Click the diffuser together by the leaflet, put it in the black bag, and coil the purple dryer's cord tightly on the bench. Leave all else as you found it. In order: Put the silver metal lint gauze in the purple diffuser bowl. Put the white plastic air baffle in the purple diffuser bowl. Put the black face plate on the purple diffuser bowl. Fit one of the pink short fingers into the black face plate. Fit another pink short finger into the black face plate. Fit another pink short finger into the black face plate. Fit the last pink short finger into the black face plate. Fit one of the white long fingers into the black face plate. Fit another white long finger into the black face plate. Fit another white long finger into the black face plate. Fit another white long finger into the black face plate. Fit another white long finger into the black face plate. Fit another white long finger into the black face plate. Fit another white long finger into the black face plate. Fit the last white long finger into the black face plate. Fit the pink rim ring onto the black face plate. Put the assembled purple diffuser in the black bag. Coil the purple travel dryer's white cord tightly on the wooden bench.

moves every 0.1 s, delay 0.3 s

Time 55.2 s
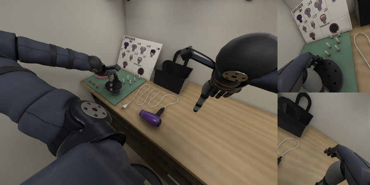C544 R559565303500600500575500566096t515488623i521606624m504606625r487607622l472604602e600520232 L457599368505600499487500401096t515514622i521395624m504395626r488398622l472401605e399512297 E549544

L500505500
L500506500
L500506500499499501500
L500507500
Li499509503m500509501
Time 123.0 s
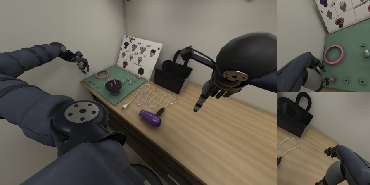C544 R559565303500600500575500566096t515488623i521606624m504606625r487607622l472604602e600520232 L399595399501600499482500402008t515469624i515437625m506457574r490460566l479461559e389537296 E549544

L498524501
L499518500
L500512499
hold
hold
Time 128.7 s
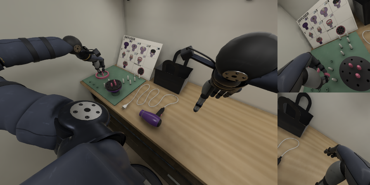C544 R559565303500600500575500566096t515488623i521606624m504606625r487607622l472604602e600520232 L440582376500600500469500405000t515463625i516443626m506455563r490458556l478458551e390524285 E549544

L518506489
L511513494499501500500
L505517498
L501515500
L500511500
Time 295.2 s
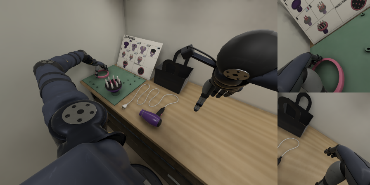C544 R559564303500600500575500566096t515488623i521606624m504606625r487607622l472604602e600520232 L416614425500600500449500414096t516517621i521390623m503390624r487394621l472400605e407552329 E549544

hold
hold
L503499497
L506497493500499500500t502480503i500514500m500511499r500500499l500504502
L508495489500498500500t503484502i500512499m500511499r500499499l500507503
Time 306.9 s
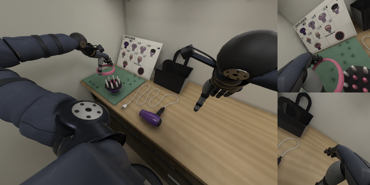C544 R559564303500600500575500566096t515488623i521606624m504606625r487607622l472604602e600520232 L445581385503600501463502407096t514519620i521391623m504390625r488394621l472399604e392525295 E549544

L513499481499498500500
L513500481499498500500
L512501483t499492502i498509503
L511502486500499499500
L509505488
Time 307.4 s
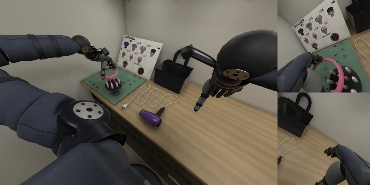C544 R559564303500600500575500566096t515488623i521606624m504606625r487607622l472604602e600520232 L452580374504600501467502406096t514519620i521391623m504390625r488394621l472399604e392520289 E549544

L507508491500499500500
L504508495
L502507498
hold
L500501500
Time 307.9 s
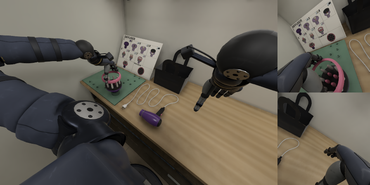C544 R559564303500600500575500566096t515488623i521606624m504606625r487607622l472604602e600520232 L457583368504600501469502405096t515519620i521391623m504390625r488394621l472399604e393518287 E549544

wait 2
L500500500
L500502500
L500504500
L500506500
L500506500
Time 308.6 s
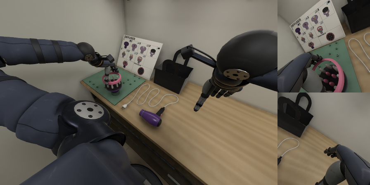C544 R559564303500600500575500566096t515488623i521606624m504606625r487607622l472604602e600520232 L457585367504600501469502405096t515519620i521391623m504390625r488394621l472399604e393518287 E549544

L500506500
L500505500
L500505500
L500505500
L500506500t497492502i499509503
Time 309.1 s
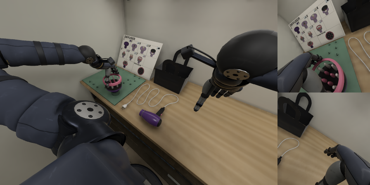C544 R559564303500600500575500566096t515488623i521606624m504606625r487607622l472604602e600520232 L457588368504600501469502405096t515519620i521391623m504390625r488394621l472399604e393518288 E549544

L500506500
L500505500
L500505500
L499506500
L499505500
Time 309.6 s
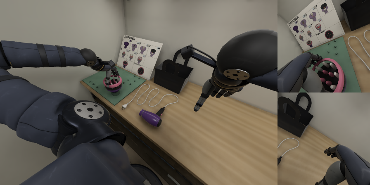C544 R559564303500600500575500566096t515488623i521606624m504606625r487607622l472604602e600520232 L457591368504600501469502405096t515519620i521391623m504390625r488394621l472399604e393519290 E549544

L500504499
L500502499
hold
hold
L500500500
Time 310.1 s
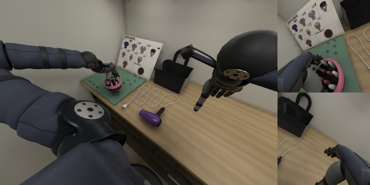C544 R559564303500600500575500566096t515488623i521606624m504606625r487607622l472604602e600520232 L457594368504600501469502405096t515519620i521391623m504390625r488394621l472399604e393519290 E549544

L501502500
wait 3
L500501500
L500502500
L500503500
L500504500
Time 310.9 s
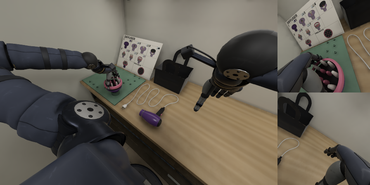C544 R559564303500600500575500566096t515488623i521606624m504606625r487607622l472604602e600520232 L457594368504600501469502405096t515519620i521391623m504390625r488394621l472399604e393520291 E549544

L500504499
L500503499
L500503500
L500503500
L500503500
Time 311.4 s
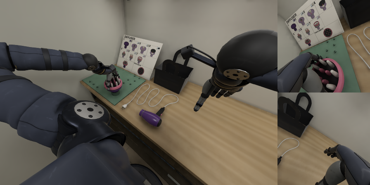C544 R559564303500600500575500566096t515488623i521606624m504606625r487607622l472604602e600520232 L457596368504600501469502405096t515519620i521391623m504390625r488394621l472399604e393520292 E549544

L500504500
L500504500
L500503499
L500503499
hold
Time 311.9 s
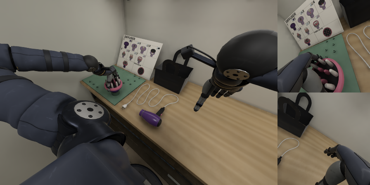C544 R559564303500600500575500566096t515488623i521606624m504606625r487607622l472604602e600520232 L457598368504600501469502405096t515519620i521391623m504390625r488394621l472399604e393521292 E549544

hold
L500503500
L500503500
L500504500t499492502r500505502
L500505500499499500500
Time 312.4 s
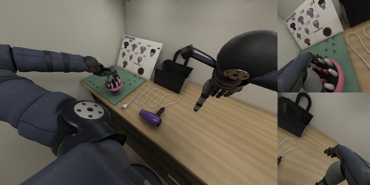C544 R559564303500600500575500566096t515488623i521606624m504606625r487607622l472604602e600520232 L457598368505600501469503405096t514519620i521391623m504390624r488394621l472399604e393521293 E549544

hold
L500506500
L500506500500500500500
L499505500500501500500
L499505500500501500500
L500501501500499500500
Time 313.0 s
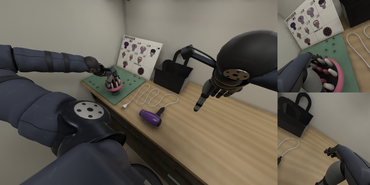C544 R559564303500600500575500566096t515488623i521606624m504606625r487607622l472604602e600520232 L457599368505600501470503405096t514519620i521391623m504390624r487394622l472399604e393521293 E549544

hold
Lr501504501
hold
hold
E497494
E484473
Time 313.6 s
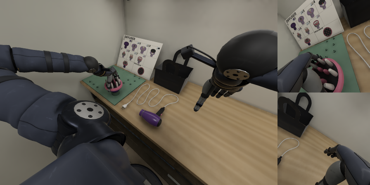C544 R559564303500600500575500566096t515488623i521606624m504606625r487607622l472604602e600520232 L457599368505600502470503405096t515519620i521391623m504390624r487394622l472399604e393521293 E549544

E466442
E449414
E442402
E447410
E464438
hold
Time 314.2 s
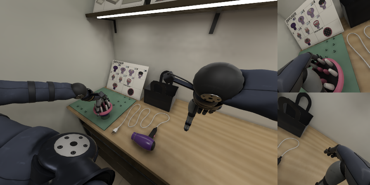C530 R547570309500600500565500576096t515488623i521606624m504606625r487607622l472604602e598526245 L437605358505600502484503401096t515519620i521391623m504390624r487394622l472399604e384528274 E541530

hold
hold
hold
hold
hold
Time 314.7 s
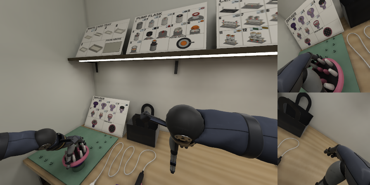C514 R533578315500600500552500585096t515488623i521606624m504606625r487607622l472604602e594534259 L417612346504600503500503400096t515519620i521391623m504390624r487394622l472399604e377535255 E532514

L500500501
L500498501
L499495501
L499493500
L500492500
L501492500
hold
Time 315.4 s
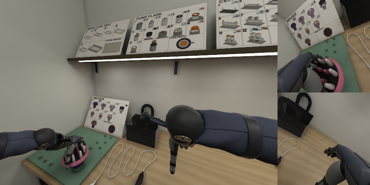C514 R533578315500600500552500585096t515488623i521606624m504606625r487607622l472604602e594534259 L416611346504600503500503400096t515519620i521391623m504390625r487394622l472399604e378535254 E532514

L500498500
hold
hold
hold
hold
hold
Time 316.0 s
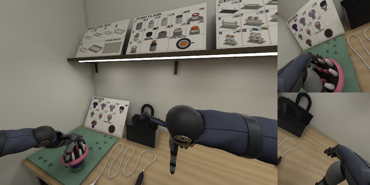C514 R533578315500600500552500585096t515488623i521606624m504606625r487607622l472604602e594534259 L416609346504600503500503400096t515519620i521391623m504390625r487394622l472399604e378534254 E532514

hold
hold
hold
hold
Lt497492501i500510503m500505500r502503501
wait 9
Lt499493502m500505501r501504501
hold
